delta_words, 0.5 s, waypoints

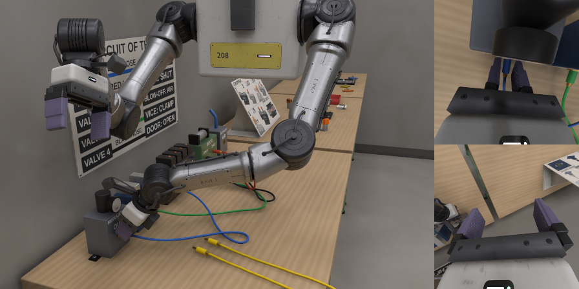R -250 193 683, 2 87 -49, -42 -43 -80, 94. L -242 521 888, -55 81 19, 34 1 94, 23. Base. Camera 585, -1 32 95, 100 2 0

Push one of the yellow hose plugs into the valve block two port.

R right 0 L right 24 up 23 near 7 tipaway 0 open 1 B500500500
